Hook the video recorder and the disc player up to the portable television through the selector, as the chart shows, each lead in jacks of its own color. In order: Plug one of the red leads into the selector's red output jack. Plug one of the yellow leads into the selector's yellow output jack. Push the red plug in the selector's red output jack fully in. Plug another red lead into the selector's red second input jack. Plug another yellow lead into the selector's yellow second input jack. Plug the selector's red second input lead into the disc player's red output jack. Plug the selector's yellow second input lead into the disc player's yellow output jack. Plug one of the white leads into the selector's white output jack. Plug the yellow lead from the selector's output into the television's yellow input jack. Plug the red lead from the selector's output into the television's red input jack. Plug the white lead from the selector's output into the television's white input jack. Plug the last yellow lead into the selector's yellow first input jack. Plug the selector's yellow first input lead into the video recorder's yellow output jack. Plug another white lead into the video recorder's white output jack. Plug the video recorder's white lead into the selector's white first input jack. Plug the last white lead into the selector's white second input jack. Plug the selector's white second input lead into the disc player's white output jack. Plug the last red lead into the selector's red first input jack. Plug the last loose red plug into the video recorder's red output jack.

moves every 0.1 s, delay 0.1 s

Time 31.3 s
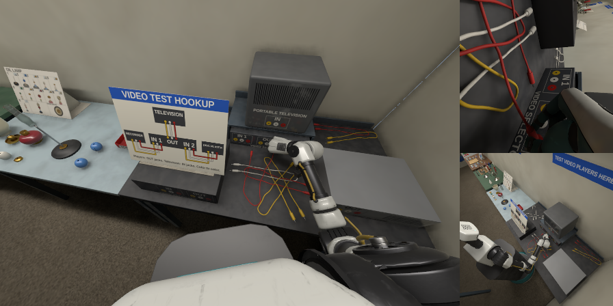C553 R556655374513575564402500520000t515535624i516557626m506544565r490541557l479541552e577624261 E491552

R499497500495500501500t502514495i503485494r500501499
R500496500495500501500
R500496500495500501500
R499497500496500501500
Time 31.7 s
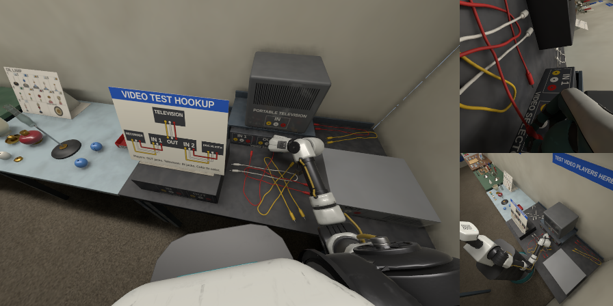C553 R556654374512579559402500520001t515535624i517557626m507545563r490542556l478542551e577623264 E491552

R499497499497500500500
R499497499
hold
hold
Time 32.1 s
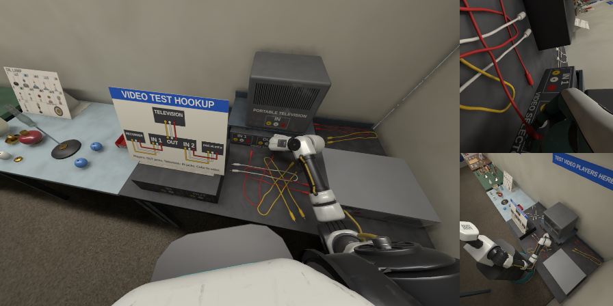C553 R556654374512582556402501520001t515535624i517557626m507545563r490542556l478542551e576623266 E491552

R499498500
R499498501
hold
hold
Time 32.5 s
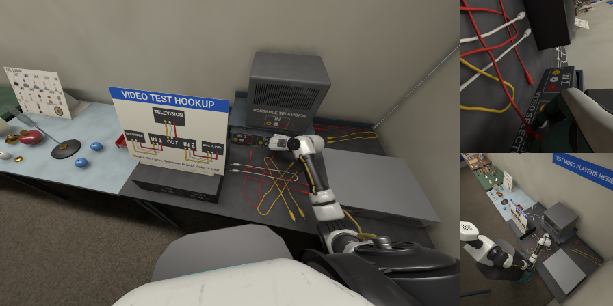C553 R556654375512582556402501520001t516535624i517556626m507545563r490542556l478542551e576623266 E491552

R500499501
R500499502
hold
hold
